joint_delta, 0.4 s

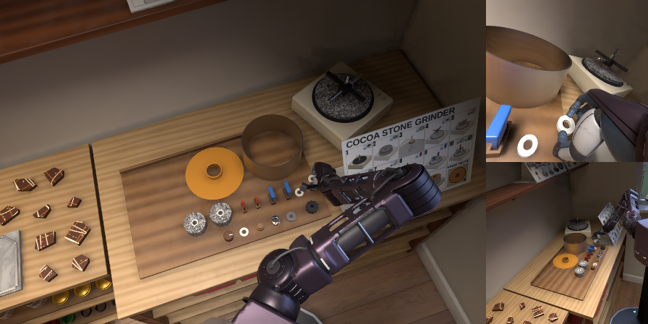R joints 55 131 -116 126 -6 -31 148, 134 -534 55, 27 4 -96, 28 -96 4, 14, tips 14 20 91, 15 55 92, 5 38 54, -8 35 49, -18 34 44. Torso joints 633. Base. Camera 22 -8 1156, 27 -39 -88, -89 -46 -7

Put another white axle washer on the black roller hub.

R282509681510574513412496t500502499i501495499m500500499r500500500l501499501 T498 B500500500
